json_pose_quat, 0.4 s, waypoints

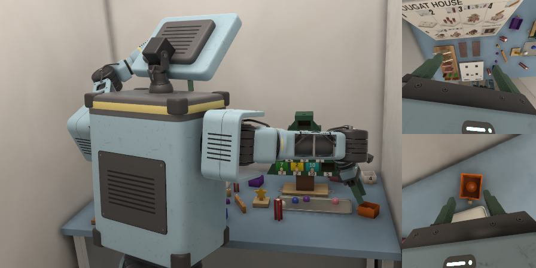R 534 -433 64, 6 -39 -92, -99 -15 0, 62. L 480 296 415, 0 0 -100, 0 -100 0, 110. Base. Camera -937 -793 765, 78 55 -28, 55 -83 -8
{"right": {"position": [0.534, -0.433, 0.064], "rotation": [0.133, 0.744, -0.636, 0.153], "gripper": 0.062}, "left": {"position": [0.480, 0.296, 0.415], "rotation": [0.000, 1.000, 0.001, 0.000], "gripper": 0.110}, "base": [0.000, 0.000, 0.000]}

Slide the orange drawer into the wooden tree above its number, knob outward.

{"right": {"position": [0.535, -0.428, 0.063], "rotation": [0.166, 0.662, -0.715, 0.155]}}
